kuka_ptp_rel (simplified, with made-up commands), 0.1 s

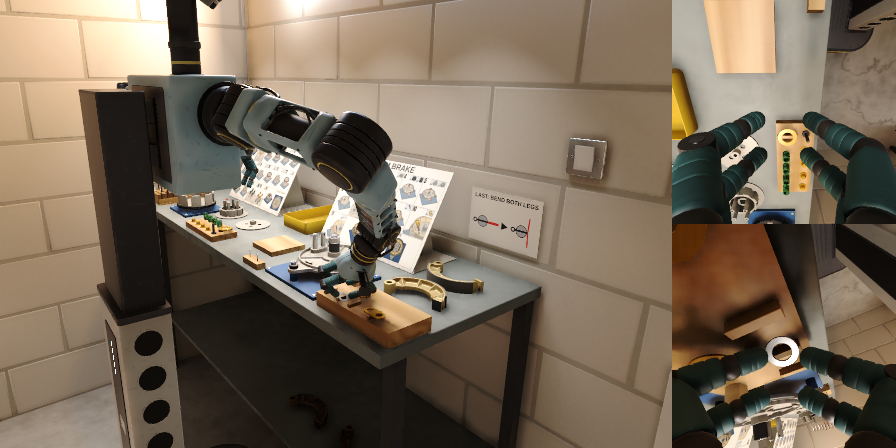R joints 57 85 -102 121 103 -38 -143, 291 -227 47, -3 56 -83, -93 28 23, 22, tips 19 -19 109, 19 19 109, -19 19 109, -19 -19 109. L joints 82 99 -89 140 -95 85 -137, 303 334 200, 0 0 -100, -100 -2 0, 32, tips 19 24 131, 19 -24 131, -19 -24 131, -19 23 131. Torso joints 812. Base. Camera -319 -1090 527, 55 79 -29, 82 -57 0

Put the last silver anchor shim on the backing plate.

R: GRIP(19.4)
R: SET_thumb({thumb_x 0.0, thumb_y 2.5, thumb_z 0.0})
R: SET_index({index_x 0.0, index_y -2.5, index_z 0.0})
R: SET_middle({middle_x 0.0, middle_y -2.5, middle_z 0.1})
R: SET_ring({ring_x 0.0, ring_y 2.6, ring_z -0.1})
